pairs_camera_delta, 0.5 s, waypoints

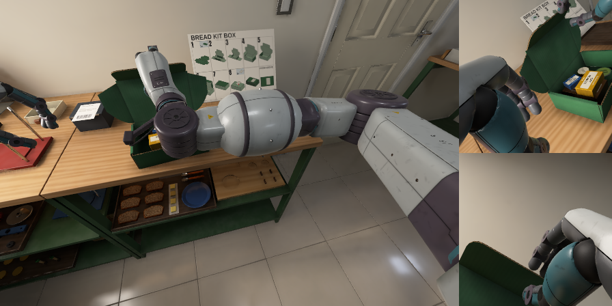R -210 -216 493, -33 -34 88, -14 -90 -41, 24, tips 21 37 153, 30 82 153, 6 80 154. L -456 -51 416, 20 54 82, -30 83 -47, 36, tips 21 -30 153, 30 -87 154, 6 -86 154. Base. Camera 1324, 0 -68 -73

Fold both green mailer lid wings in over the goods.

R: position x=+122 y=-15 z=+3 rotation rx=-28.8 ry=-18.5 rz=+4.0 grip=+14 thumb thumb_x=+0 thumb_y=-7 thumb_z=+0 index index_x=+0 index_y=+6 index_z=+1 middle middle_x=-1 middle_y=+7 middle_z=+0 | L: position x=+11 y=-50 z=+50 rotation rx=-0.2 ry=+3.5 rz=-33.2 grip=+1 thumb thumb_x=+0 thumb_y=+0 thumb_z=+0 index index_x=+0 index_y=+0 index_z=+0 middle middle_x=+0 middle_y=+1 middle_z=+0 | base forward=+0 left=+0 turn_left=+0.0
